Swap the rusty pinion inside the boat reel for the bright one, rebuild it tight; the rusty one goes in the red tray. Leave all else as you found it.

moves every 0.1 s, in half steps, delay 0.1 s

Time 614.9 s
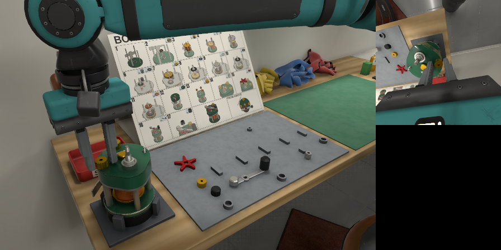C529 R464573346500600500412500453026

R502498501500646500500
R502498500500646500500
R502500500500646500500
R502500500500622500500
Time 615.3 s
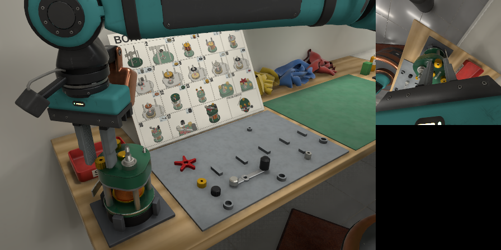C529 R463573346500600499406500533026

R503500501500578500500
hold
hold
hold
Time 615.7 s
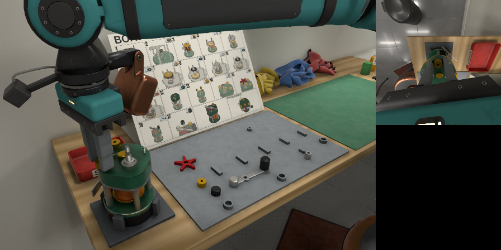C529 R463573346499600500429500570026

hold
R501500501500500500488
hold
R501500501
hold
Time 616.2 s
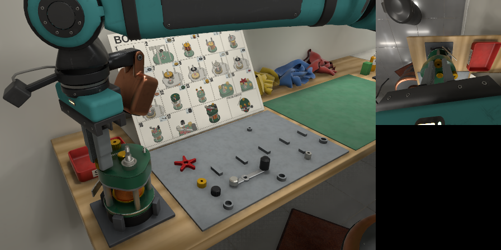C529 R463573346500600500429500571018

R501500501500492500495
R501500501500454500500
R501502501500410500500
R503500503500376500500
R502500503500360500500
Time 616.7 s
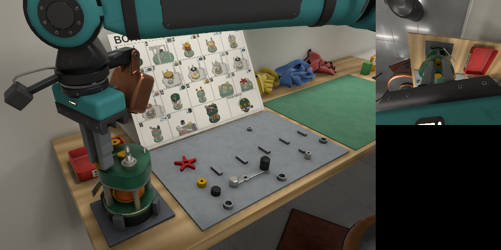C529 R463573345500600500416500555018

R502502504500354500500
R501502504500354500500
R502500504500354500500
R502500502500354500500
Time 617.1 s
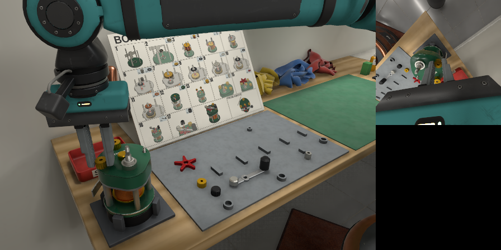C529 R463573345501600500403500478018

R503500503500354500500
R503500502499354502500
R503500503499354501500
R502502503498352501500
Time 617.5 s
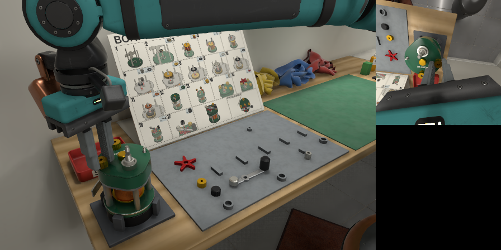C529 R464573345501600500460500408018

R503502501500352500500
R502502502500354500500
R502502502500354500500
R503502503500354500500
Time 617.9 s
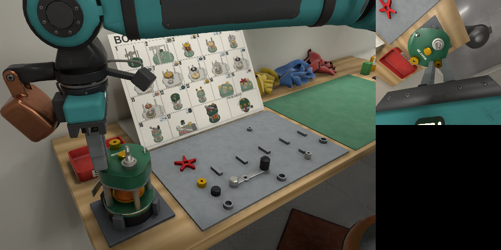C529 R464573346501600500531500405018

R503502502500354500500
R503502503500354500500
R502502503500354500500
R503502503500354500500
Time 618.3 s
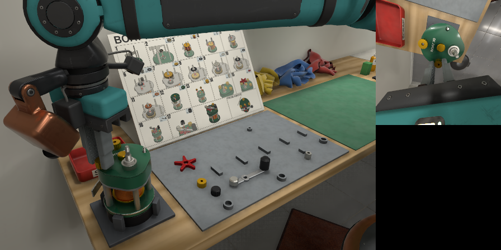C529 R464573346500600501595500469018

R503502503500352500500
R502502502500352500500
R504502503500354500500
R504502502500362500500
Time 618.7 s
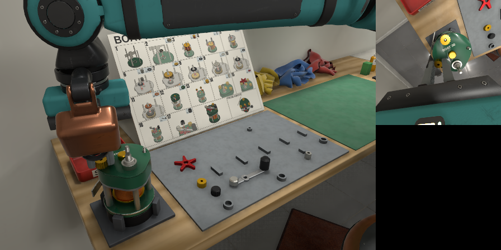C529 R463573346500600500592500540018

R503502502500400500500
R503502500500444500500
R503502501
hold
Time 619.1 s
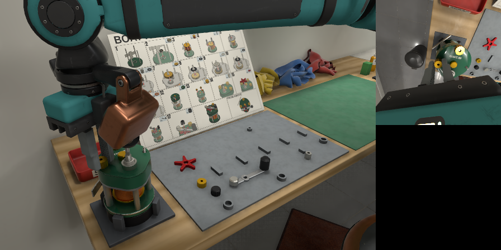C529 R463573346499600500550500587018

hold
hold
R503502501500500500515
R503502501500500500507
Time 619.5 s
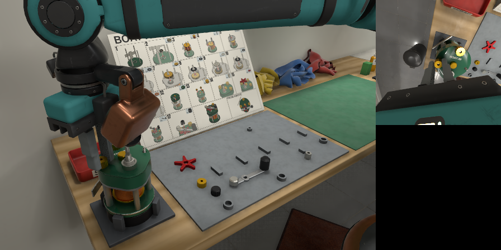C529 R463573346499600500548500588018

hold
hold
hold
hold
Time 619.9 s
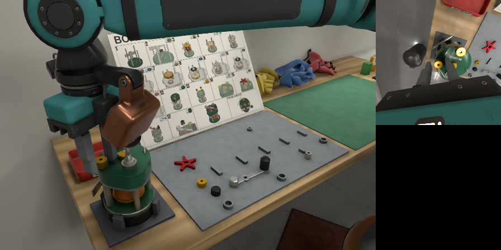C529 R463573346500600500548500588025

R501500502500526500500
R501498502500570500500
R501498502500610500500
R503498500500634500500
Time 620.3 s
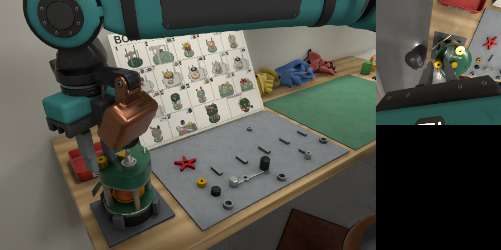C529 R463573346500600500559500580025

R504500501500644500500
R503500502500646500500
R503500503500648500500
R502500502500648502500
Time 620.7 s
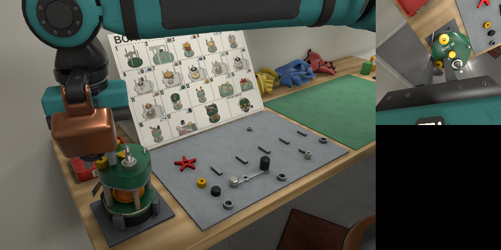C529 R463573346500600501600500505025

R502500502500648502500
R502500501501646502500
R503500501500646500500
R501502502500646500500
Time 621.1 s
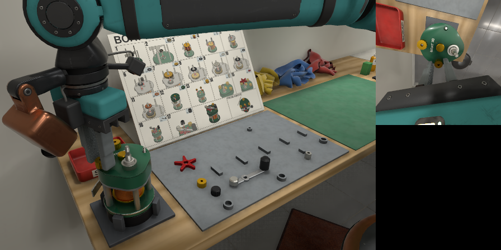C529 R464573346500600501578500437025

R502502501500648500500
R504500500500648500500
R504500499500648500500
R504500500500646500500
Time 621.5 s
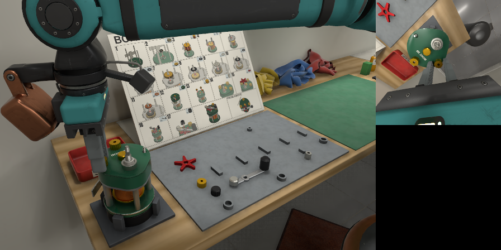C529 R464573346501600500505500400025

R502500502500646500500
R501500502501646502500
R501498502501646502500
R503498500500646500500
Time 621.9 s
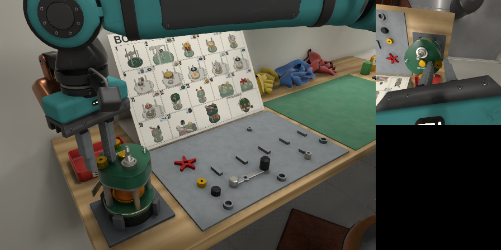C529 R464573345501600499430500429025

R502500501500648500500
R502500501500648500500
R502500502500648500500
R504500502500646500500
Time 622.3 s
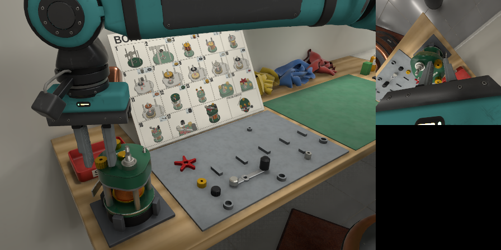C529 R463573345500600499400500505025

R504500501499622498500
R503500501499578498500
hold
hold
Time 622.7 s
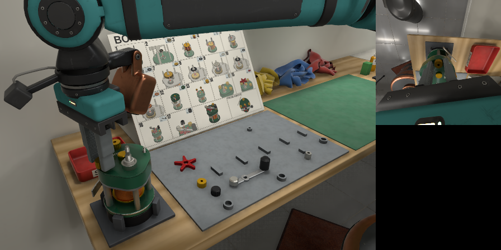C529 R463573345500600500427500568025

hold
hold
R504500501500500500489
hold
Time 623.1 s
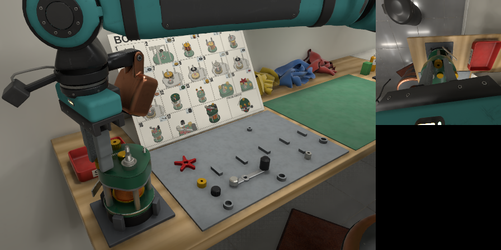C529 R463573345500600499431501572024

hold
hold
R503500503500492500500
R503498503500454500494
R504498501500408500500
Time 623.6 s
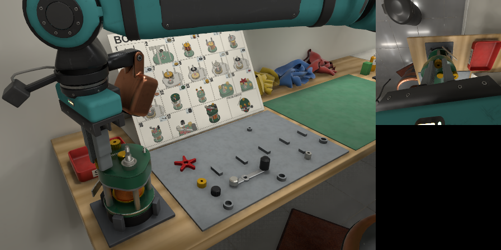C529 R463573345500600499430501572019

R504500502500374500500
R504500502500360500500
R503500501500354500500
R502500502500354500500
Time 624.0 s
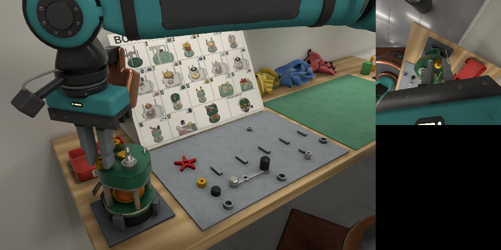C529 R463573345500600500402501520019

R502500502500352500500
R502500502500354500500
R502502501500354500500
R502502501500354500500
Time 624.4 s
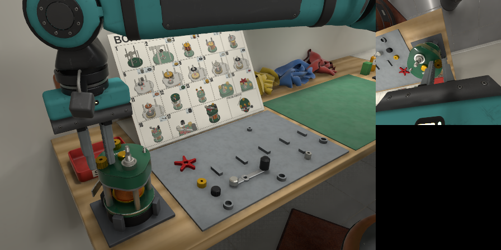C529 R464573345501600500426501433019

R501502501499352501500
R501502502498352501500
R501502502500352500500
R500502502500354500500
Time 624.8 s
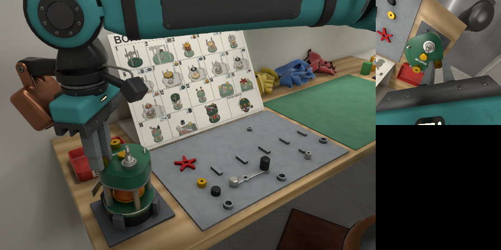C529 R464573346501600501489501401019

R500502502500354500500
R499502502500352500500
R501502503500352500500
R501502501500352500500
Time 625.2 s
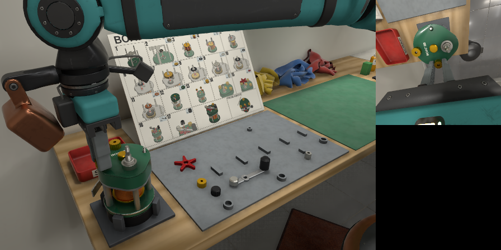C529 R464573346500600501574501433019

R501502502500354500500
R503502501500354500500
R502502502500354500500
R502502500500352500500
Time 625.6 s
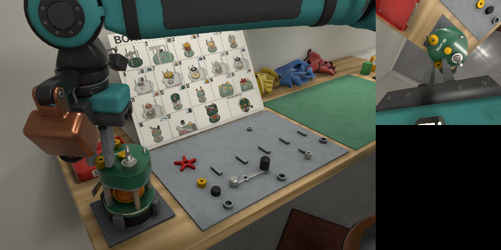C529 R464573346499600501600501499019

R502502500500352498500
R502502501501360498500
R502502501500400500500
R503502500500444500500
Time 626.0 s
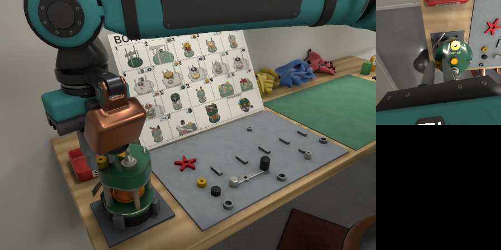C529 R463573346499600500568500573019

hold
R503502501
hold
hold
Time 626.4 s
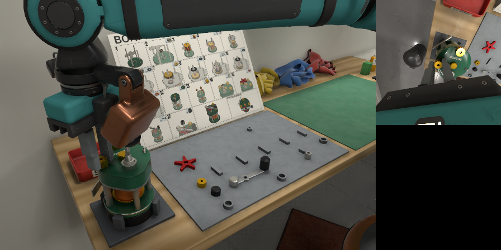C529 R463573346499600500548500588019

R503502501500502500515
R503502501500502500507
hold
hold
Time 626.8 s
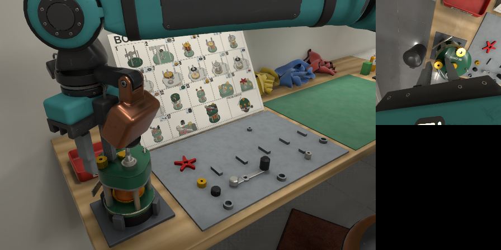C529 R463573346499600500548500587026

R504498503500524500500
R504498503500568500500
R502498503500610500500
R501498502500636500500
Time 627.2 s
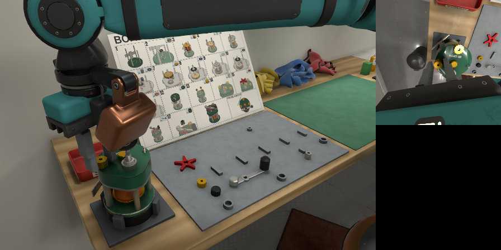C529 R463573346500600500565500576026

R501500501500644500500
R503500499499646502500
R504500501499646502500
R504498501500648502500
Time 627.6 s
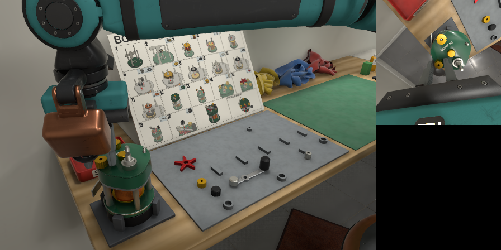C529 R463573346500600501600500505026

R502498502500648500500
R501498502500648500500
R501498502500646500500
R504498502500646500500
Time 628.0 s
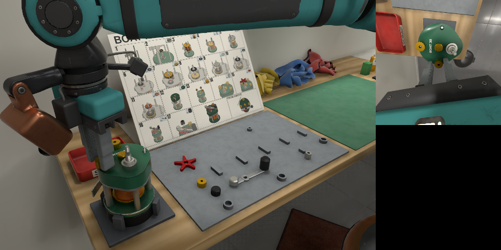C529 R464572346501600501570500429026

R504500501499646502500
R504500500499648502500
R504502501500648500500
R504502502500646500500
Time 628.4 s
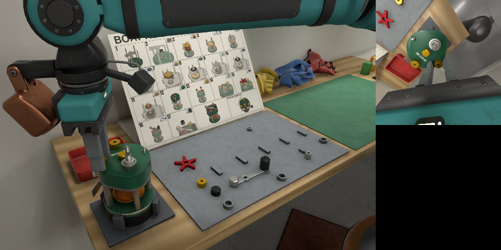C529 R464572346501600500484500401026

R502502502502646500500
R503500501502646499500
R503498501500648500500
R503500500500648500500
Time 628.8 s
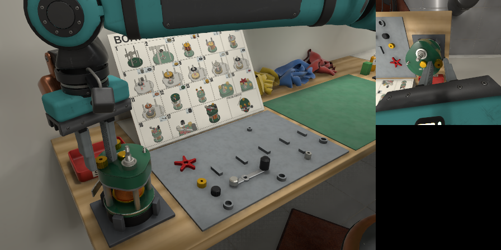C529 R464573345501600500423500437026

R502500501500648500500
R502500501500646500500
R502500500500646500500
R502500500500646500500
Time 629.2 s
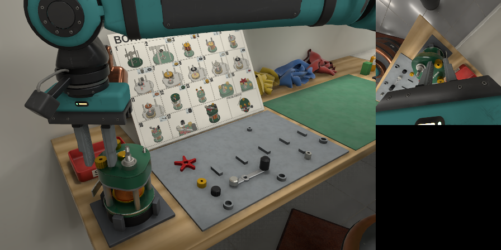C529 R463573345500600499401500515026

R502500499500622500500
R503502501500578500500
hold
hold
